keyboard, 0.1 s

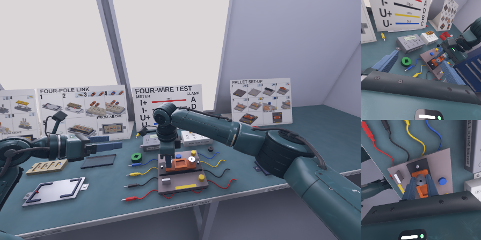R -45 392 342, 0 100 0, -7 0 100, 25. L -242 294 343, 67 40 62, 74 -28 -62, 110. Base. Camera 459, 0 51 86, 100 0 0

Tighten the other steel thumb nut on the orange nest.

R> z15
